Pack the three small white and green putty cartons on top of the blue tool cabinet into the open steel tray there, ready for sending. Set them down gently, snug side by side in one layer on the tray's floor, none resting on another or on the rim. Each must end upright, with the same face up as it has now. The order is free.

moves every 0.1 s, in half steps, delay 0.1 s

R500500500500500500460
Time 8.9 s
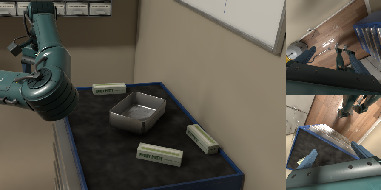C526 R438611471499600502411498545110e460578403 L309609582499600500590500456110e246581555

R506514500500508500460
R517536500501524498460
R531558513502544496460
R543572533502562494467
R543572552505570493500
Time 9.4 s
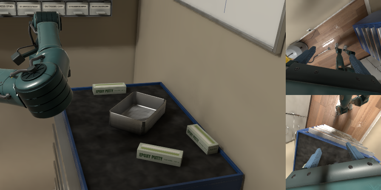C526 R444621474502600503427499569071e459577402 L309609581499600500590500456110e246581555

R535560562506574491500
R529546568507576492500e544646587
R524536574509578493500e529618592
R522528578509576493500e519564586
R519524575509576493500e515528575
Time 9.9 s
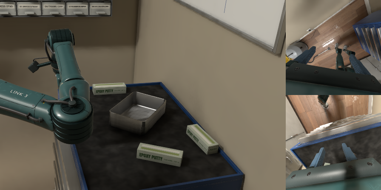C526 R451634493510599505487497599056e468603423 L309609582499600500590501456110e246581555

R518522572511576494500e511512569
R516518571513576495500e508510566
R514514571513576495500e506506565
R513512570515578495500e503506562
R514510571517576496500e500498563
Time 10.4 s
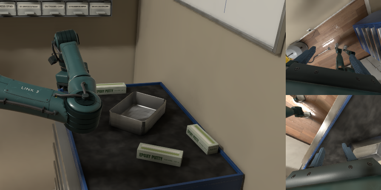C526 R455638513518598505552486584056e470606440 L309609582499600500590501456110e246581555

R514510573517576496500e498500564
R513508574517576496500e497498561
R510506575519576497500e493502566
R510504577520576498500e487508568
R510504577520574498500
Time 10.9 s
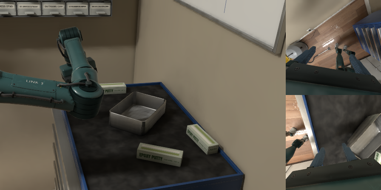C526 R459640533524597505592475529056e468606457 L309609582499600500590501456110e246581555

R510504577521576496500
R508504575523574496500
R508502577525574497500
R510500577525572497500
R510500582525572497500
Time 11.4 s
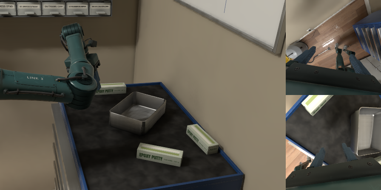C526 R462641552530595506588474461056e461609475 L309609582499600500590501456110e246581555

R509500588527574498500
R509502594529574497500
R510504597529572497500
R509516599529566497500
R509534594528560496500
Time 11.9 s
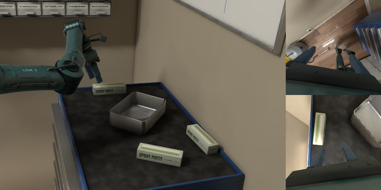C526 R465642575536593507545490411056e446607496 L309609582499600500590501456110e246581555

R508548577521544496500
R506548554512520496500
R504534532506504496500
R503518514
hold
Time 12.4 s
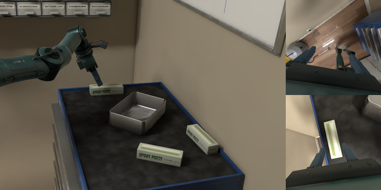C526 R466651587540591509526498404056e431605507 L309609582499600500590501456110e246581555

hold
hold
R474502483493498523500
R446500467488498545500
R434500460486496555500
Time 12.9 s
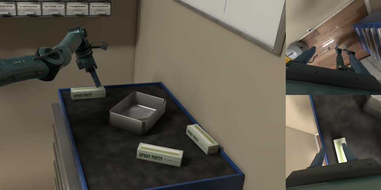C526 R461651584526596505527498404056e433605506 L309609582499600500590500456110e246581555

R438504462486494550500
R459504474491496533500
hold
hold
R500500500
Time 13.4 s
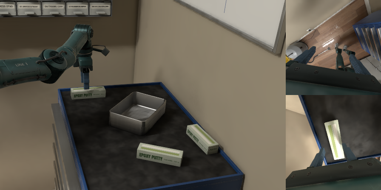C526 R453652579503600499530499405056e435605505 L309609582499600500590501456110e246581555

hold
R500504496499500502500
R499506493
R497508490498500504500
R497508490
R498508488498500504500
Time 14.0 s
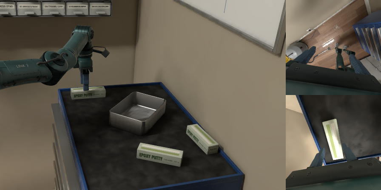C526 R453654577501600498530498405056e436607504 L309609582499600500590501456110e246581555

R499510491
R499510497
R499512502
R499512502
R500512500
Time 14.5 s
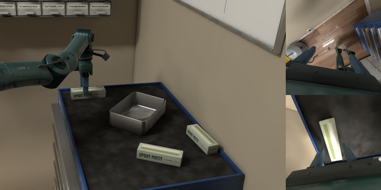C526 R453656576500600498530498405056e437609503 L309609582499600500590501456110e246581555

R500512500
R500512500
R500512500
R500512500
hold
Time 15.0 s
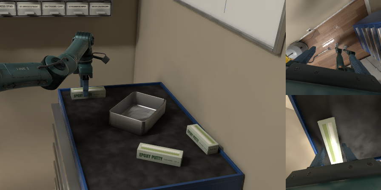C526 R453659576500600498530498405056e436610503 L309609582499600500590501456110e246581555

hold
hold
R500498500499500502477
hold
R500500500
hold
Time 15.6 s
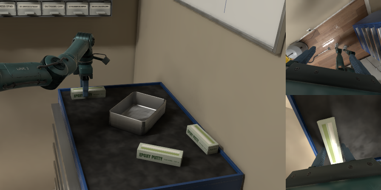C526 R453660576499600498530498405041e436610503 L309609582499600500590501456110e246581555

hold
hold
R500496500500500500492
R503472499
R503446497
R507434494500494500500
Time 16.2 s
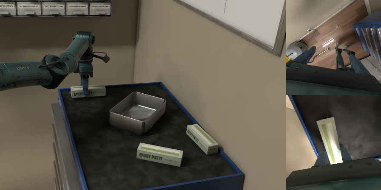C526 R453654576499600498530498405040e437608503 L309609582499600500590501456110e246581555

R507442492500490500500
R506466496
R503488499
hold
hold
R511480489500494500500
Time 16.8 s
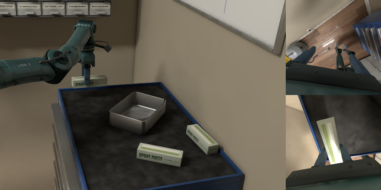C526 R454647575499600498535498406040e439605502 L309609582499600500590501456110e246581555

R526460478500486500500
R550456462500478500500
R565466447500474500500e544500462
R575484438500470500500
R580496436500466500500
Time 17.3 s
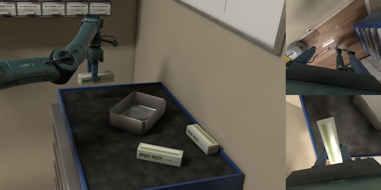C526 R465639567499600498550498413040e448604494 L309609582499600500590500456110e246581555

R583504434498464499500
R585502433500466500500
R585500433500466500500
R586498431501466498500
R582496432501466498500
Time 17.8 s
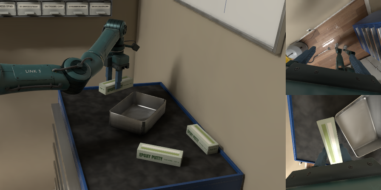C526 R487639551500600497574498433040e459603481 L309609582499600500590500456110e246581555

R579498433500468500500
R578502437500472500500
R572506441500478500500
R562512450499484497500
R548514461499488497500
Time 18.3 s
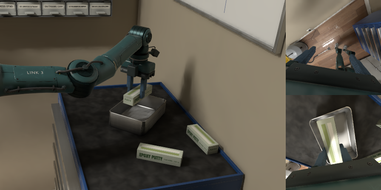C526 R507640535501600498588498453040e464600473 L309609582499600500590501456110e246581555

R526510478
R509502493500498500500
hold
hold
hold
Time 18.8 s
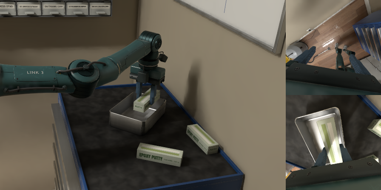C526 R512642531502600497590497457040e464600472 L309609582499600500590501456110e246581555

hold
R497516501
R496534500502500501500
R498554499
R502560501
R502554501
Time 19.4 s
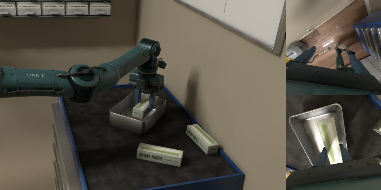C526 R512651531501600498590498457040e464604471 L309609582499600500590501456110e246581555

R499540502
R497524501
R498514499
R501508498
hold
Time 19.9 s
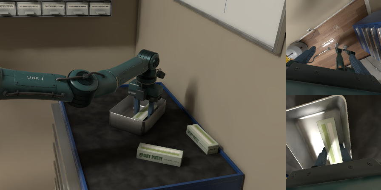C526 R512658531501600498590498457040e463607471 L309609582499600500590501456110e246581555

R500500500
hold
hold
R500500500500500500514
R500500500500500500506
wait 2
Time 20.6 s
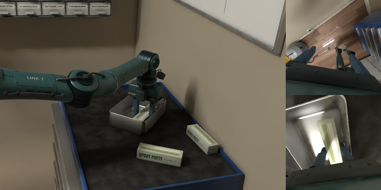C526 R512658531501600498590498457046e463607471 L309609582499600500590501456110e246581555

R500486500
R498458499
R498436499
R499432497
R501450498
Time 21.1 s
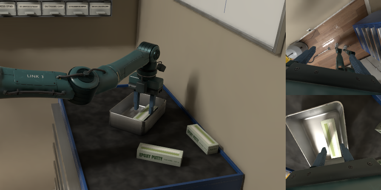C526 R511647531501600498590498457046e464603471 L309609582499600500590501456110e246581555

R500476500
hold
R500500500
hold
R503498488500508500519
R509498467500520500500
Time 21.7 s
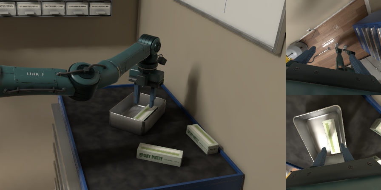C526 R511644531501600498590498456046e465602470 L309609582499600500590501456110e246581555

R515498441500538500500e515520448
R519498421500558500500e518520430
R520500413500570500500e516516422
R519502415500574500500
R516504422499572502500
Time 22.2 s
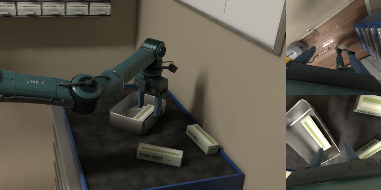C526 R516644513500600498562498421065e469606453 L309609582499600500590500456110e246581555

R517508421499574502500
R518510419500574500500
R519514417500574500500
R518518419500568500500
R517526421500558500500
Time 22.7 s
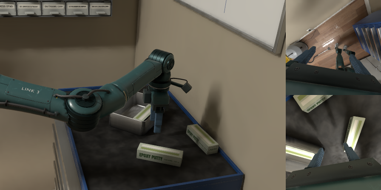C526 R521647491499600498500498400065e469606435 L309609582499600500590500456110e246581555

R513528430500540500500
R511528442
R507520462500504500500
R503510482
R502502496
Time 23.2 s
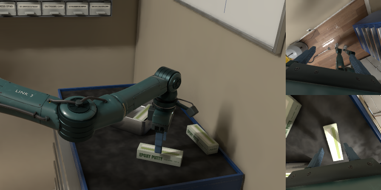C526 R524653476499600499476498403065e468604425 L309609582499600500590500456110e246581555

hold
hold
R500502500
R500506500
R500510500
R499512502
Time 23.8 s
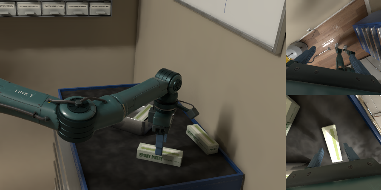C526 R525653475499600499477498403065e468604425 L309609582499600500590501456110e246581555

R499514502499500502500
R498514499
R498512499
R500512500
R500512500
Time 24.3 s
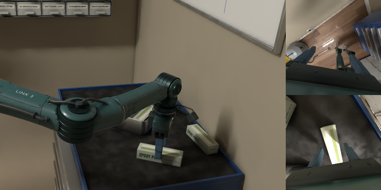C526 R524657475498600498477498403065e468606425 L309609582499600500590501456110e246581555

R500512500
R499510502
R499510502
R500506500
hold
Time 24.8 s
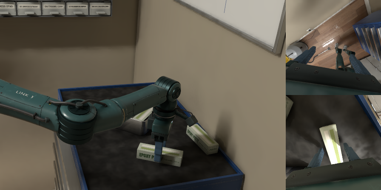C526 R524660476498600498477498403065e468606426 L309609582499600500590501456110e246581555

hold
R500500500500500500469
R500500500
hold
hold
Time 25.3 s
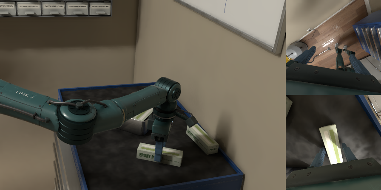C526 R524660476498600498477498403046e468606426 L309609582499600500590501456110e246581555

hold
hold
R500490500
R500464500500500500493
R499442502501496498504
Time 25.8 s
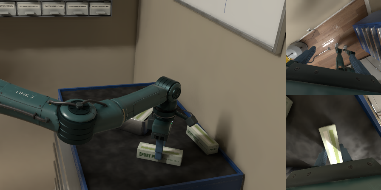C526 R524657476498600498477498403040e468606425 L309609582499600500590501456110e246581555

R497434507501488498500
R496446509500484500500
R497470507499488502500
hold
hold
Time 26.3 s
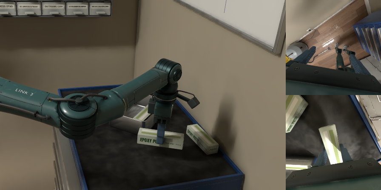C526 R524646477498600498485498401040e469603426 L309609582499600500590501456110e246581555

hold
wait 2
R496478516501488498500
R488460536501474498500
R478456564500458500500
R472468584500448500500
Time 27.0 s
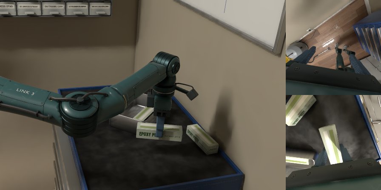C526 R521640484499600498502498400040e470603431 L309609582499600500590501456110e246581555

R469484597500440500500
R466494600500434500500
R464500600500432500500
R466502600501434498500
R464502604501436498500
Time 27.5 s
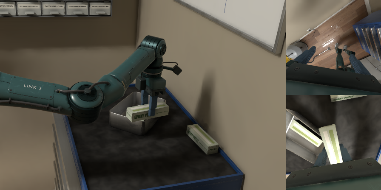C526 R512639511500600497557498418040e469605451 L309609582499600500590501456110e246581555

R464502604500438500500
R466504600500444500500
R468508595502452501500
R475510578501466498500
R482512560501478498500
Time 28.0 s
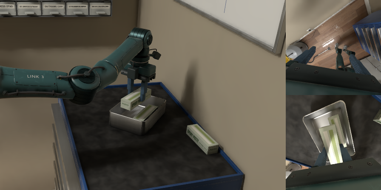C526 R503640536501600498588498452040e463603472 L309609582499600500590501456110e246581555

R490508535500488500500
hold
hold
hold
hold
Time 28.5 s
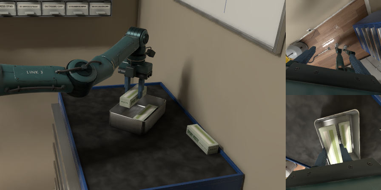C526 R502642541501600498590498457040e461602477 L309609582499600500590501456110e246581555

R498518499
R496536498
R496556498
R500562500
R500556500
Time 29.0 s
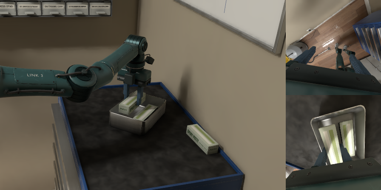C526 R501652541501600498590498456040e461606476 L309609582499600500590501456110e246581555

R501542498
R507524494
R515510489
R520502489
R521500491
